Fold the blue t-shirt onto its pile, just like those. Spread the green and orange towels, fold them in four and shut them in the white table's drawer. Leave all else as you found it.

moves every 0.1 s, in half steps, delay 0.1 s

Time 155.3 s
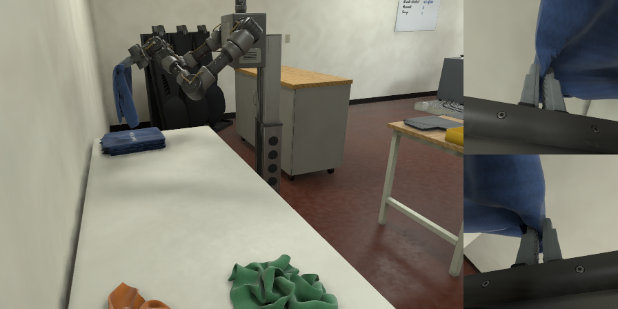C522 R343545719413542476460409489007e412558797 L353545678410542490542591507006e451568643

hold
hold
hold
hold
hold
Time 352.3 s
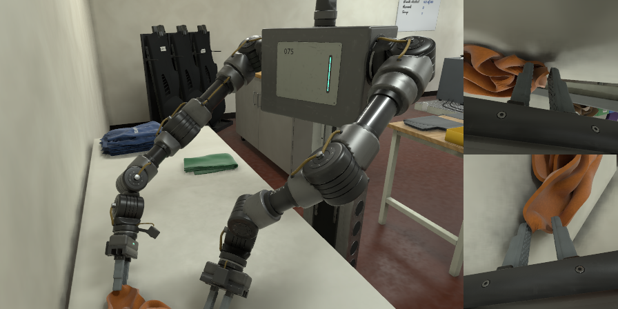C522 R423658412502570428502428430025e455578505 L483658384465561429590500456021e550572400

R502500499500500500504
hold
hold
hold
R500498500500498500491 L500500500500500500494
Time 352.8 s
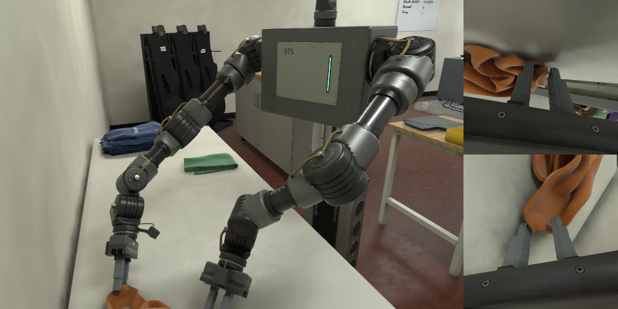C522 R423658412502570428502428430028e455578505 L483658384465561429590500456021e550572400

hold
hold
R501500502500500500503
R501500502500502500497 L501500502500500500497
hold
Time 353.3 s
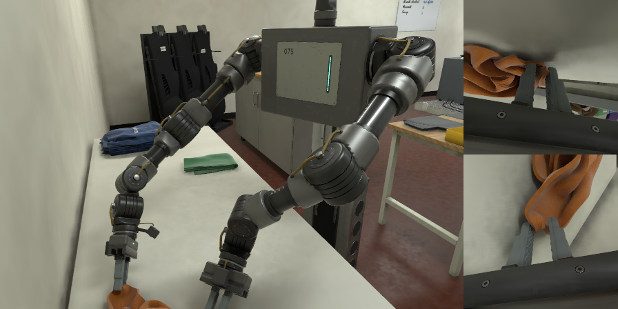C522 R423658412502570428502428430022e455578504 L483658384465561429590500456012e550572400

R500500500500500500500
hold
hold
hold
R501500502500500500493 L500500500500500500496
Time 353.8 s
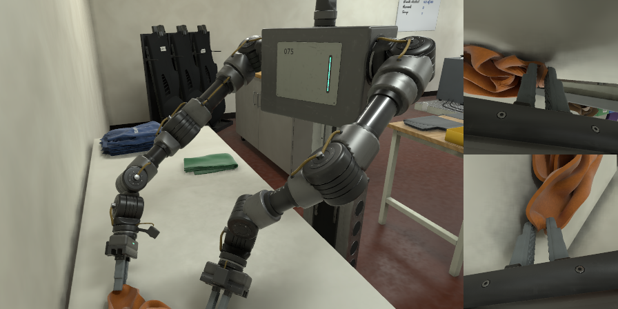C522 R423658412502570428502428430017e455578505 L483658384465562429590500456012e550572400

hold
hold
hold
L500500500500500500503
hold
R500498500500500500497 L500500500500500500497
